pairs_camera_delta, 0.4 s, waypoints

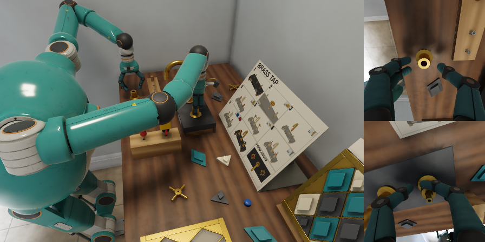R 67 -59 980, 3 75 66, 0 66 -75, 29, tips 0 -31 145, 12 0 136, -12 32 147. L -249 -174 1168, 2 76 65, 99 -9 8, 53, tips 0 35 145, 12 -34 146, -12 -34 146. Base. Camera 692, -2 -76 -65

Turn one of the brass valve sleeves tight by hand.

R: position x=-7 y=+8 z=-2 rotation rx=-0.6 ry=-0.4 rz=+0.3 grip=+31 thumb thumb_x=+0 thumb_y=+0 thumb_z=+0 index index_x=+0 index_y=+69 index_z=+8 middle middle_x=+0 middle_y=-3 middle_z=+0 | L: position x=-2 y=+0 z=-2 rotation rx=+0.1 ry=+0.1 rz=-0.1 grip=-1 thumb thumb_x=+0 thumb_y=+0 thumb_z=+0 index index_x=+0 index_y=+1 index_z=+0 middle middle_x=+0 middle_y=+0 middle_z=+0
